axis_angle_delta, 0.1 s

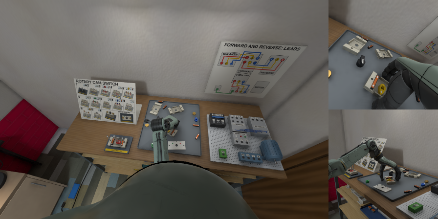R 564 85 13, -1 0 -100, 92 -39 0, 80, tips 19 7 149, 27 106 150, 5 105 150, -16 105 145. Base. Camera 103 16 833, 60 13 -79, 21 -98 0

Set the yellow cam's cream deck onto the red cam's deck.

position: 0.0 0.0 -0.1; gripper: 7.3; thumb: 0.0 0.3 0.0; index: 0.0 -0.4 0.0; middle: 0.0 -0.5 0.0; ring: 0.0 -0.3 0.0
